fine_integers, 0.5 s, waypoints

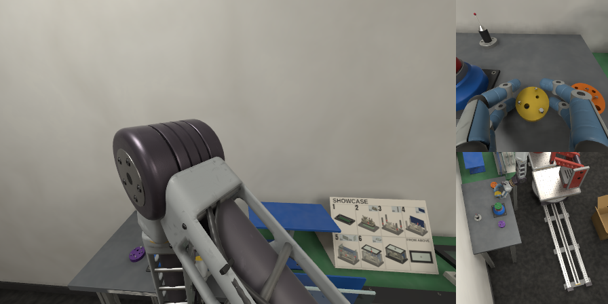R 666 337 909, 82 8 -57, 10 -100 0, 29, tips 18 -25 145, 18 20 144, -18 35 147, -18 -35 147. Camera 257 196 1511, 94 6 -34, 6 -100 0
66589,33747,90890,-27385,-1342,-14303,2942,1842,-2502,14495,1842,2040,14445,-1842,3510,14691,-1842,-3480,14679

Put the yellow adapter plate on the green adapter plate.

66561,33830,91611,-27430,-1227,-14318,4570,1842,-3097,14620,1842,3132,14634,-1842,2599,14636,-1842,-2689,14645
